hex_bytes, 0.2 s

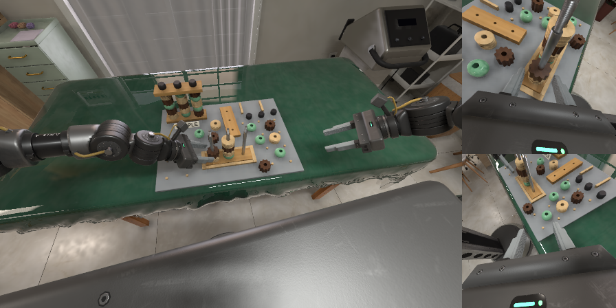R 306 424 322, -75 65 16, 20 0 98, 54. L -88 515 335, 68 64 34, 45 0 -89, 56. Camera 598, 0 84 54, 100 0 0

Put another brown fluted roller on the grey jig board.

80080080080080080081D82280B8A58008008007D2
